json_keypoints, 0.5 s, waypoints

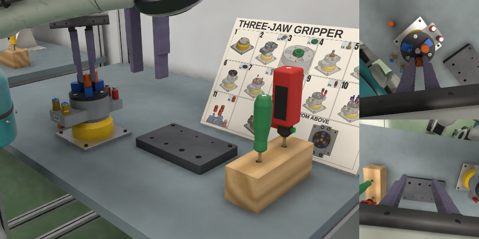R 365 -192 229, 0 0 -100, -24 97 0, 60. L 323 62 165, 2 1 -100, 96 -28 1, 17. Base. Camera 53 -853 414, 46 81 -37, 86 -50 -3
{"right": {"points": [365.9, -191.8, 349.2, 375.2, -230.9, 229.3, 355.8, -153.6, 229.1]}, "left": {"points": [320.7, 61.2, 285.1, 340.5, 57.0, 165.4, 305.1, 67.2, 164.8]}, "base": [0.0, 0.0, 0.000]}

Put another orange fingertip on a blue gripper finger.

{"right": {"points": [365.8, -191.8, 349.6, 375.1, -230.9, 229.8, 355.7, -153.6, 229.5]}, "left": {"points": [320.7, 61.0, 284.9, 347.6, 54.8, 165.2, 297.8, 69.2, 164.5]}, "base": [-0.1, 0.0, 0.000]}
